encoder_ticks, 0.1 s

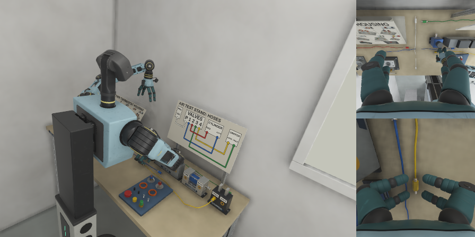R joints 49 6 -82 89 -131 91 78, 362 57 25, 0 0 -100, -100 -3 0, 22, tips 19 -19 109, 19 19 109, -19 19 109, -19 -19 109. L joints 105 46 -76 82 -82 115 -51, 504 264 405, 0 0 -100, 0 -100 0, 112, tips 19 66 131, 19 -66 131, -19 -66 131, -19 66 131. Torso joints 827. Base. Camera -400 -767 856, 72 57 -39, 66 -73 15
2609,2120,1111,3062,560,3086,2935,22,19,-19,109,19,19,109,-19,19,109,-19,-19,109,3240,2572,1179,2986,1112,3358,1472,112,19,66,131,19,-66,131,-19,-66,131,-19,66,131,827,0,0,2048

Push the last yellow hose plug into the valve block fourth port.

2598,2118,1100,3040,548,3062,2927,22,19,-20,109,19,19,109,-19,19,109,-19,-20,109,3240,2572,1179,2986,1112,3358,1473,112,19,66,131,19,-66,131,-19,-66,131,-19,66,131,827,0,0,2048
